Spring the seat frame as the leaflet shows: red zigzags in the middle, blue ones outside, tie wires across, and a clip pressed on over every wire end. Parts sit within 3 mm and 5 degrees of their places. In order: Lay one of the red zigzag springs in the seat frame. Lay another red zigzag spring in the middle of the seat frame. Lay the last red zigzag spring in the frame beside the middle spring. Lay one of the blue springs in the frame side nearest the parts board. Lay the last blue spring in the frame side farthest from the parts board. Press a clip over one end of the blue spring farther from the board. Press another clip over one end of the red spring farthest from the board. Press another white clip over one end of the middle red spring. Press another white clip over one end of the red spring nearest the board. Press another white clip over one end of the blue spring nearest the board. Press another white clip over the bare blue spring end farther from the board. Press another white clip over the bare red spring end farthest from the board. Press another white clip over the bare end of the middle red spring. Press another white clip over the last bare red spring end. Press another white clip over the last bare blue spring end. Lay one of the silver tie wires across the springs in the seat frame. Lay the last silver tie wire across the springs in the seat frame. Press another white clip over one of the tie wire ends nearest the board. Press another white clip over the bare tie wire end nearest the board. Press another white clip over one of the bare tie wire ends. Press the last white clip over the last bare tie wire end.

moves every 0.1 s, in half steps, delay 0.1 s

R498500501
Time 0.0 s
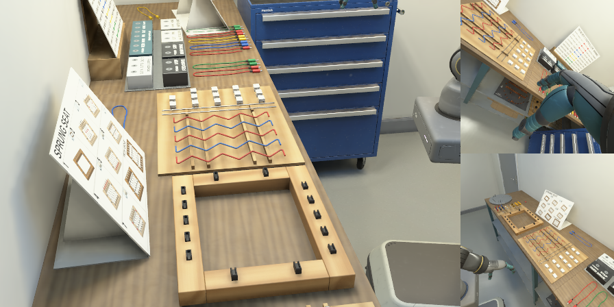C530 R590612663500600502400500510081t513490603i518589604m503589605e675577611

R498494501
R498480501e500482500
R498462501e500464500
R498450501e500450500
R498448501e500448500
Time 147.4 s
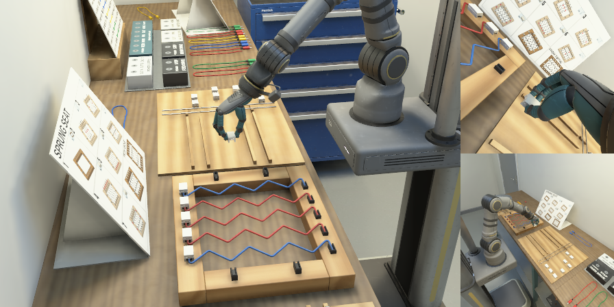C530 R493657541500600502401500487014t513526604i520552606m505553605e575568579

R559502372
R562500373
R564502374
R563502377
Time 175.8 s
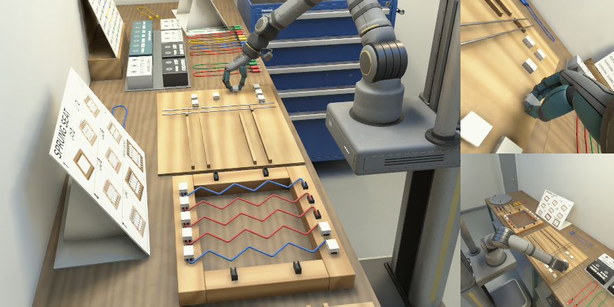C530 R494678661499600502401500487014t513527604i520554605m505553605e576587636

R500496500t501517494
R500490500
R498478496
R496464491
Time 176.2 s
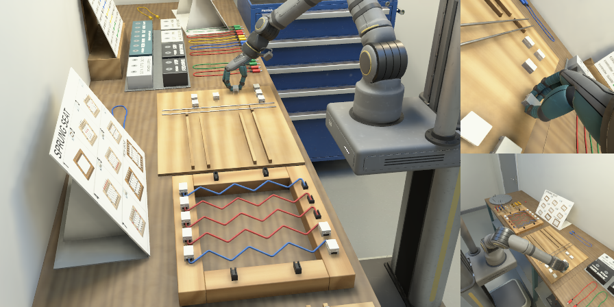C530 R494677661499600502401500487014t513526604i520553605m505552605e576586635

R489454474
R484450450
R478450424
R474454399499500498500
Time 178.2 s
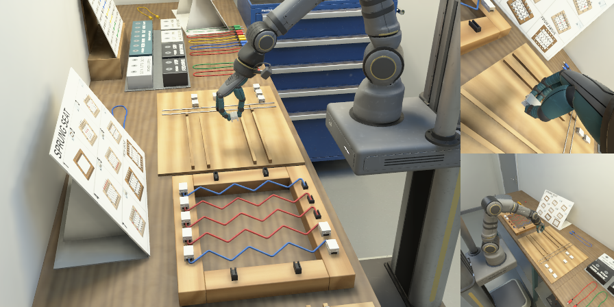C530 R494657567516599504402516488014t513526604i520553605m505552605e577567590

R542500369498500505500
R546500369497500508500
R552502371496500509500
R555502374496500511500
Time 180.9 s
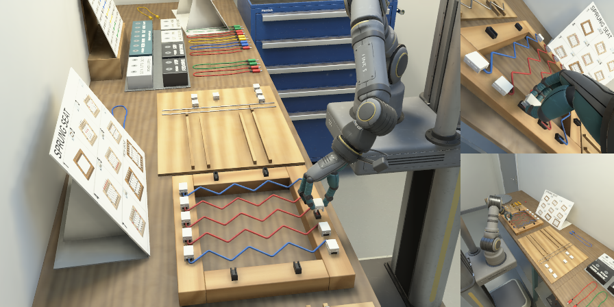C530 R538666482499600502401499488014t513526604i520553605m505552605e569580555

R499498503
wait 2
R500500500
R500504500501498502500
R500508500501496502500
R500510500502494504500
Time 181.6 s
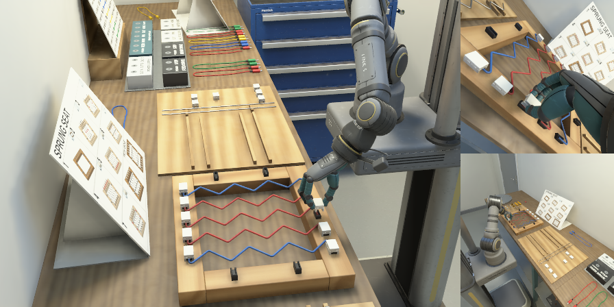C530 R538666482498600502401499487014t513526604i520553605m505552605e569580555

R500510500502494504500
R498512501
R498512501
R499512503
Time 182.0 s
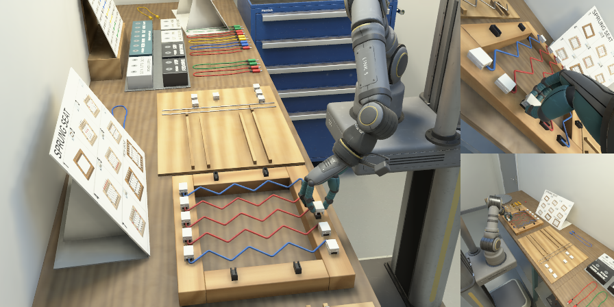C530 R538668482496600503401497484014t513526604i520553605m505552605e569581554

R499510503
R499510503
R498510501
R498510501
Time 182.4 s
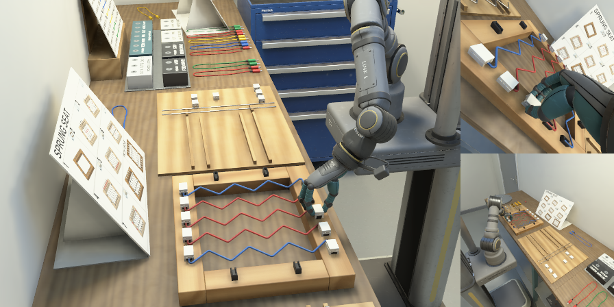C530 R538670482496600503401497484014t512526604i520553605m505553605e569582553

R500508500
R499508503
hold
hold
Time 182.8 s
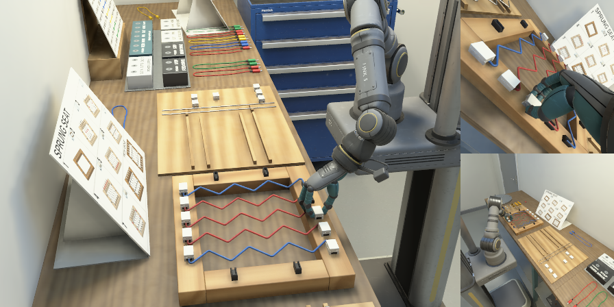C530 R538671482496600503401497484014t512527604i520553605m505553605e569582552

hold
R501498502t501509498i499496499m500495499
R499492503t500501500i500500501m500499500
R490482512t500499500i500501500m500501500
R479476521t500498500i500501500m500501500
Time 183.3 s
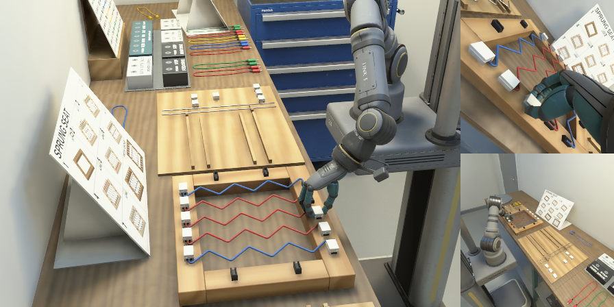C530 R538671482496600503401497484016t512525604i520554605m505553606e569582553

R459470543i500502499m500502499
R442472563t499500499i500503500m500503500
R427476586501500497500t499497499i500506500m500507500
R422480599502500495500
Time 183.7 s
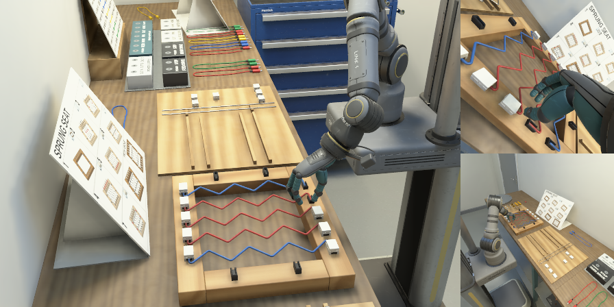C530 R531666489496600503401497484021t512523604i520556605m505556605e569578558

R420482612503502492500
R422484617502502490500
R427488622501502488500
R429490623501500488500
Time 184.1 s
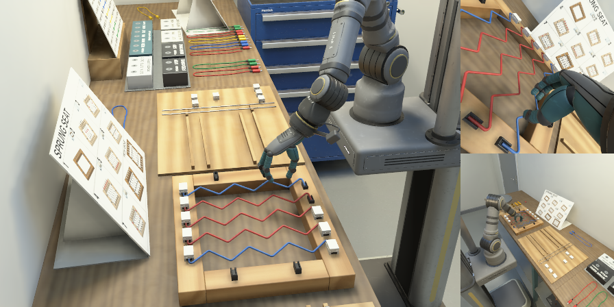C530 R517664508501600504401502484030t512518604i520560605m505561606e570572570

R435492624503500487500
R438494627503502487500
R446494630501502488500
R450496632501502488500
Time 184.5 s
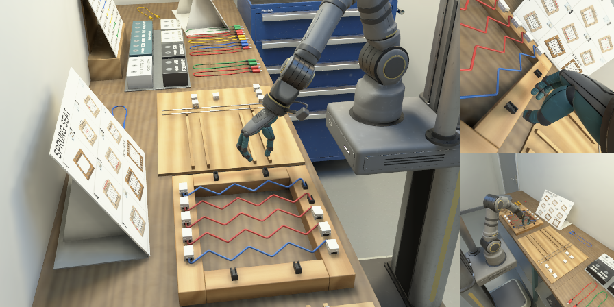C530 R507662530509600505402509485030t512518604i520561605m505561606e573569579

R457496633502500490500
R463498635503500492500
R470498636502500495500
R476498640
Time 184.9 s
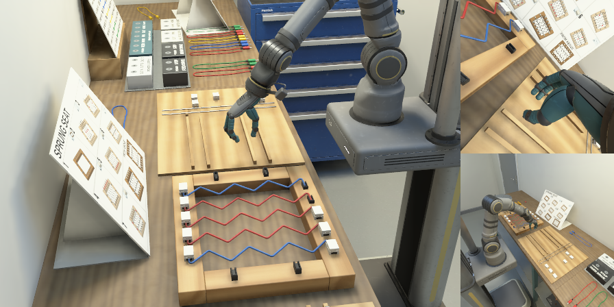C530 R499662553514599505402515486030t512518604i520561605m505561606e575567586

R482500639500500500500
R486500641499500503500
R493502642500502504500
R497502642499502507500
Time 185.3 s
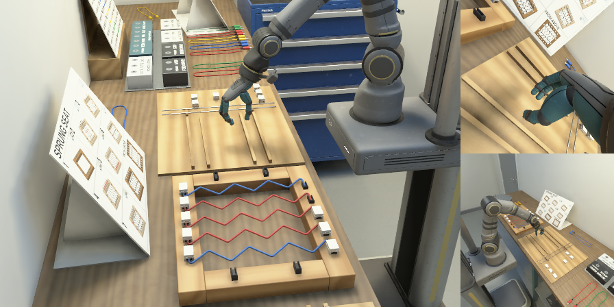C530 R496662577514599504402515486030t512518604i520561605m505561606e577566591

R505504640500500509500
R510504640500500509500e513502540
R517506637499500512500
R522508637499500512500
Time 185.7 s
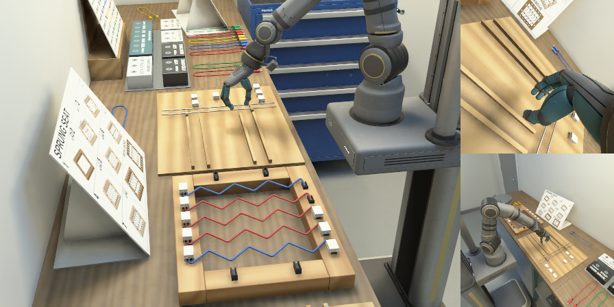C530 R497663601509599503401510487030t512518604i520561605m505561606e580566596

R529508638499500512500
R533510638500500509500
R539512635500500509500
R541516631499500507500
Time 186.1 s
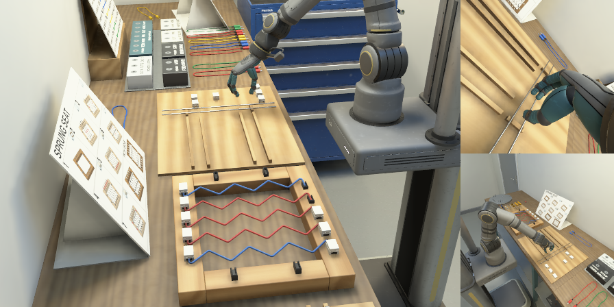C530 R502664624503600502401503487030t512518604i520561605m505561606e582568606

R543520622
R545524607
R541526587501500502500
R535526565
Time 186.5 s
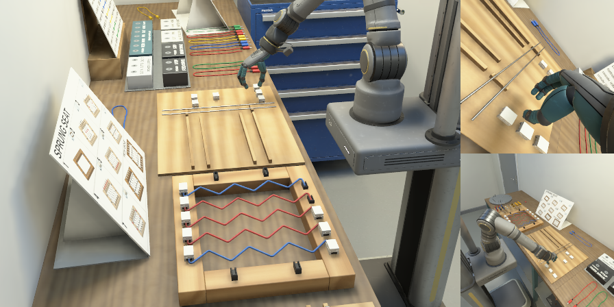C530 R509668645500600502401500487030t512518604i520561605m505561606e585571617

R522524543
R512520523
R505514511
R502506504
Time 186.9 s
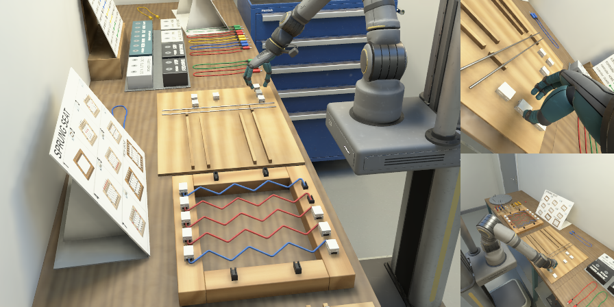C530 R513672652499600502401500487030t512518604i520561605m505561606e587574623

hold
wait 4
R499502498
hold
hold
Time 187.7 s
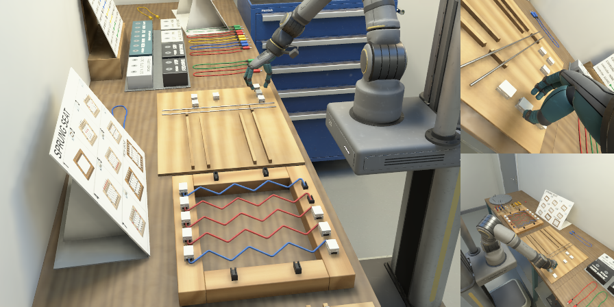C530 R513673652499600502401500487030t512518604i520561605m505561606e587574624

hold
R497502499
R497506499
R498514501
R498520501500502500500
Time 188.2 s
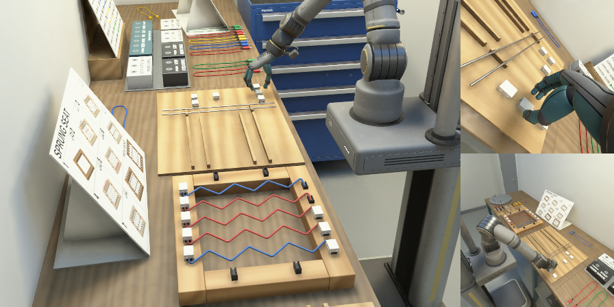C530 R513673652499600502401500487030t512518604i520561605m505561606e587575624

R498522501
R498518501
R498514501
R498508501
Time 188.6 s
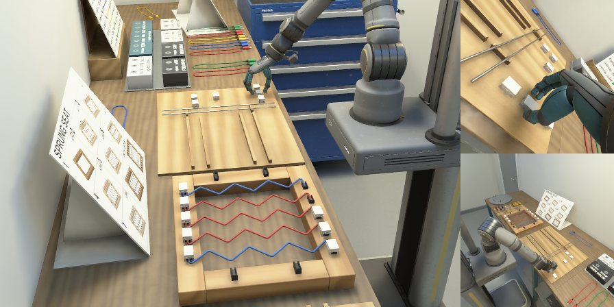C530 R513677652499600502401500488030t512518604i520561605m505561606e587576627

hold
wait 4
Rt501504501i500496501m500494500
hold
Rt501504500i500496500
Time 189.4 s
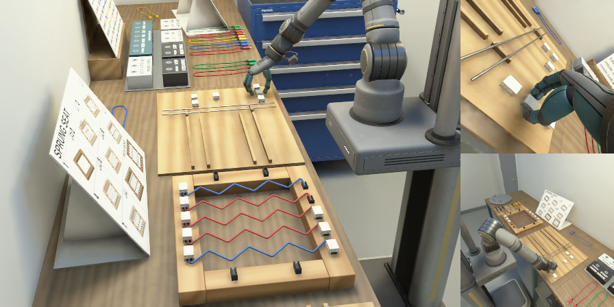C530 R513678652499600502401500488029t512518604i520560605m505560606e586577627

Rt500505500i500493500m500494500
Rt500505500i500493500m500494500
Ri500494500m500494500
Rt500501499m500498499
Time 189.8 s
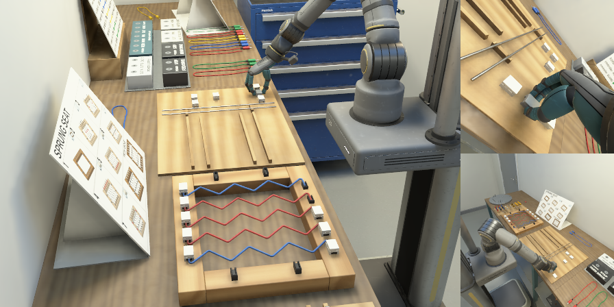C530 R513678652499600502401500488017t513523605i520553606m505553606e586577627

Rt501508498i499496499m500496498
Rt501516495i499493497m500494496
Rt502521493i499491496m499491496
hold
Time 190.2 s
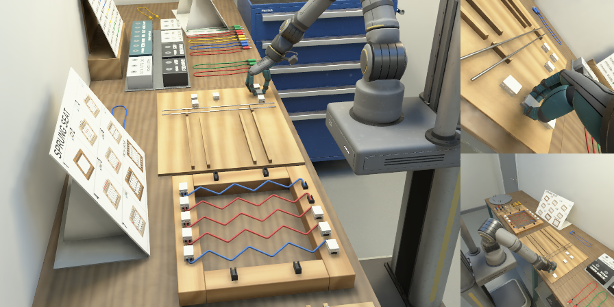C530 R513678652499600502401500488015t513524605i520551606m505551605e586577627

Rt502520493i498491497m499491496
R500496500
R500490500i498490497
R496478497
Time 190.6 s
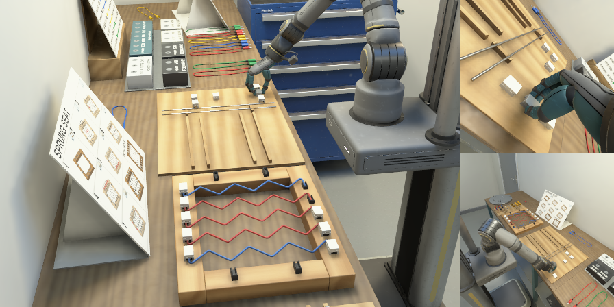C530 R513677652499600502401500488014t513525604i520552605m505551605e586577627

R493464490
R485454474
R472450454
R461452428499500498500
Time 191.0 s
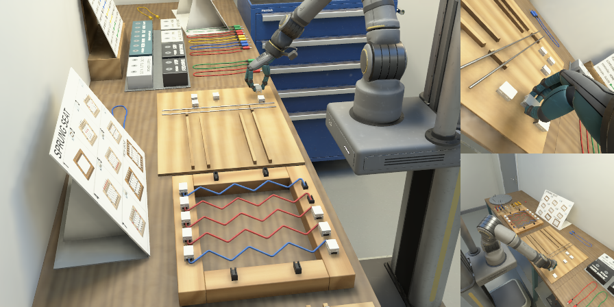C530 R512672651499600502401500488014t513525604i520551606m505551605e586574623

R453456405500500496500
R451462388499500494500
R452468377501498493500
R455474370500500491500
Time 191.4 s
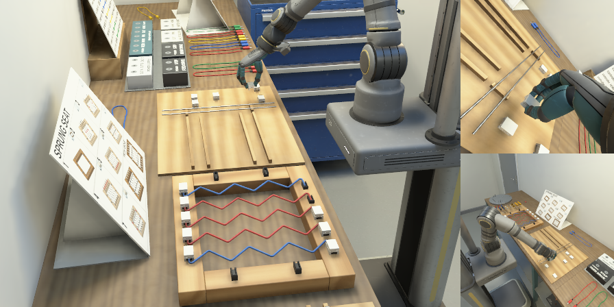C530 R505664636501600502401502488014t513525604i520551606m505551605e584569611

R460478366501500488500
R465482363501500488500
R471484362501500488500
R478488361501500488500
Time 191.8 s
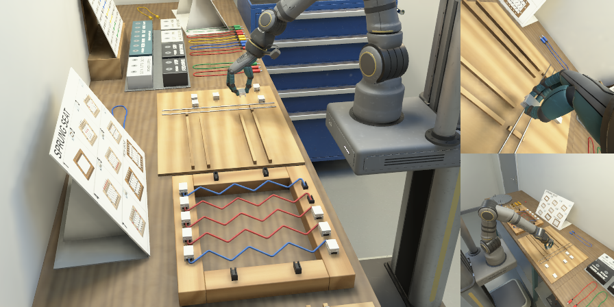C530 R498660613508600503401508487014t513525604i520551606m505551605e581567600

R486488360501500488500
R492492359500500491500
R499494360499500494500
R506496360
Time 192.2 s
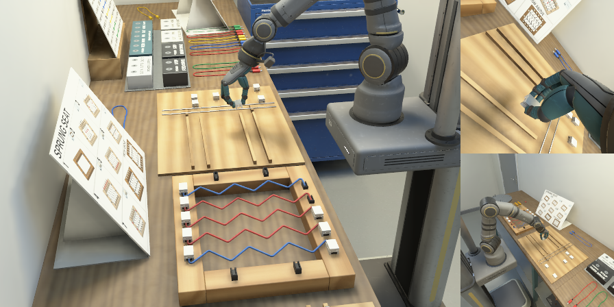C530 R496658589514599504402515487014t513525604i520551606m505551605e580566594

R513496361
R520496362
R528496363499502503500
R535498364499502507500
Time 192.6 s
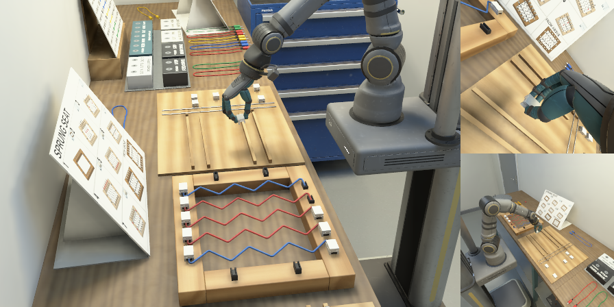C530 R498658565516599504402516487014t513525604i520551606m505551605e579566590

R543502367496500511500
R551504369497500513500
R556504371496500513500
R561504376497500513500
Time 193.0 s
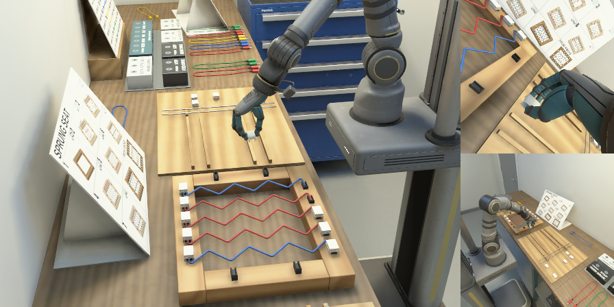C530 R505658541511599504402511487014t513525604i520551606m505551605e578567585

R566506377497500513500e476510470
R572508381497500513500
R577510385496502511500
R579514393497500508500
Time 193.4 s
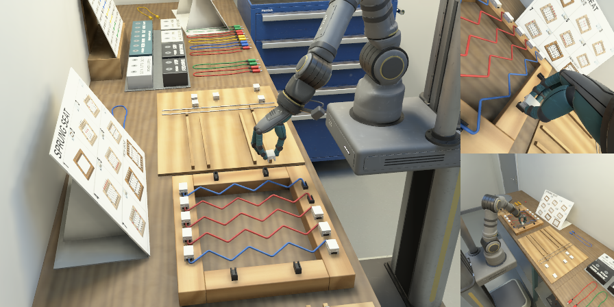C530 R516659520503600503401504487014t513525604i520551606m505551605e575568580

R577516403498500505500
R571520419
R561522438498500501500
R546522457
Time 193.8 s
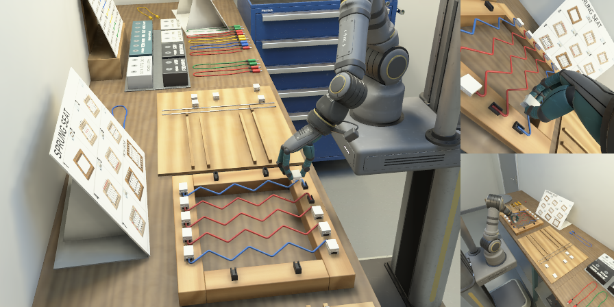C530 R529662502499600503401500487014t513525604i520551606m505551605e570572571

R528520475
R514516488
hold
hold
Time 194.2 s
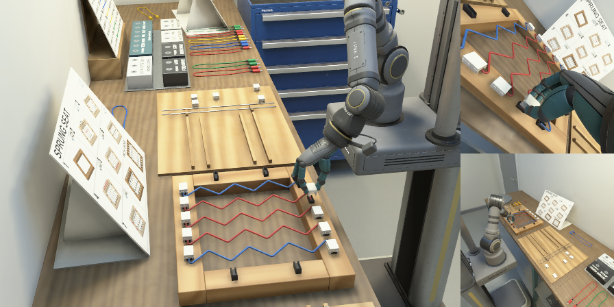C530 R536666496499600502401499487014t513525604i520551606m505551605e568575566

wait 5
R499498503
hold
hold
R497500504
R497506504499500503500
R497510504
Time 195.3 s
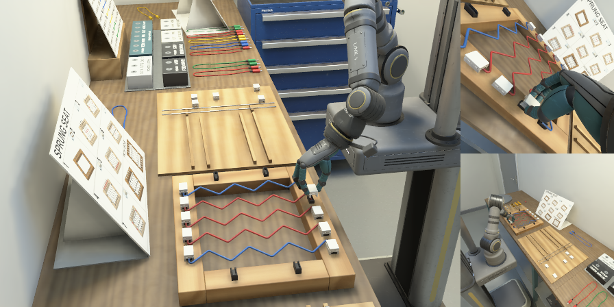C530 R536666496499600502401499487014t513525604i520551606m505551605e568575565

R499512503497498504500
R498512501
R498512501499498503500
R499512503
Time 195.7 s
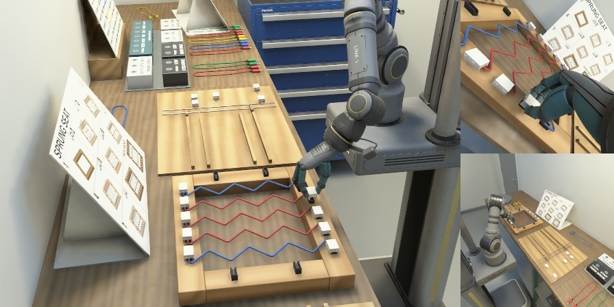C530 R536668496497600501401497486014t513525604i520551606m505551605e568575565

R499512503
R499510503
R499510503
R499508503
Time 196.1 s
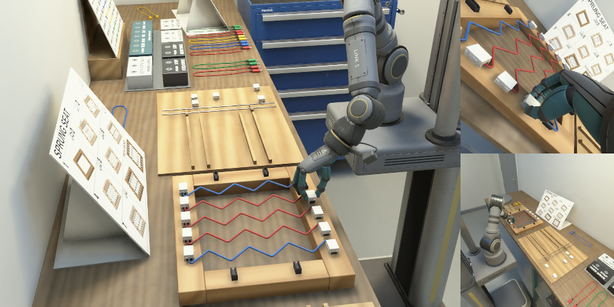C530 R536670496497600501401497486014t513525604i520551606m505551605e567576564

R499508503
hold
hold
R499500503t500516495m500493498
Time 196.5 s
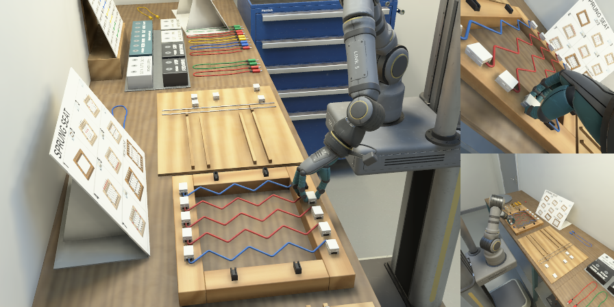C530 R536671496496600501401496486013t513525604i520551606m505551605e567577563

R500492504t500507498i499496499m500497499
R490482512t500499500i500501500m500500499
R479474521i500501500m500501499
R461470542t500499500i500502500m500501500
R442472563t499500499i500503500m500503500
